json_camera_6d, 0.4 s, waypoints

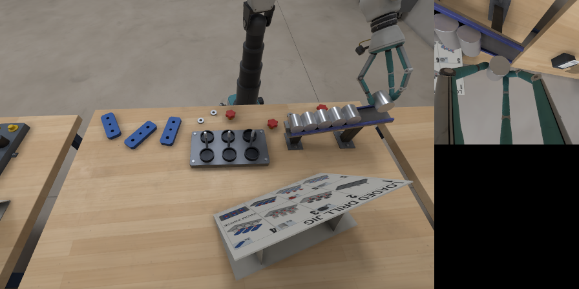R 545 -147 612, 27 95 17, 93 -21 -31, 26, tips 0 -52 199, 3 0 199, -3 0 199. Base. Camera 679, -3 -54 -84
{"arm": {"position": [0.545, -0.147, 0.612], "rotation": [0.260, -0.245, 0.934, 0.927, -0.207, -0.313], "gripper": 0.026, "thumb": [0.000, -0.052, 0.199], "index": [0.003, 0.000, 0.199], "middle": [-0.003, 0.000, 0.199]}, "base": [0.000, 0.000, 0.000]}

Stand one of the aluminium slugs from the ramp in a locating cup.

{"arm": {"position": [0.469, -0.175, 0.550], "rotation": [0.541, -0.306, 0.784, 0.801, -0.099, -0.591], "gripper": 0.053, "thumb": [0.000, -0.023, 0.195], "index": [-0.034, -0.019, 0.177], "middle": [0.032, -0.019, 0.178]}, "base": [0.000, 0.000, -0.001]}
